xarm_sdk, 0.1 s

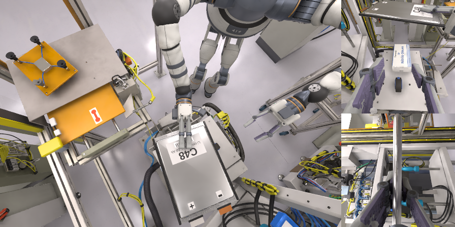R 685 -142 335, 98 21 6, 5 3 -100, 11. L 571 113 324, 63 -58 -51, -68 -73 -1, 54. Camera 753 -206 899, -29 -2 -96, -22 97 5
right.set_servo_cartesian([685.2, -141.7, 335.4, -86.7, 1.2, -77.6])
right.set_gripper_position(77)
left.set_servo_cartesian([570.8, 112.6, 323.7, -179.4, -59.4, -43.5])
left.set_gripper_position(381)

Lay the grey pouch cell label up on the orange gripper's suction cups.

right.set_servo_cartesian([684.5, -141.6, 363.8, -84.7, 1.7, -77.5])
right.set_gripper_position(0)
left.set_servo_cartesian([570.5, 112.6, 349.6, -179.0, -59.5, -43.7])
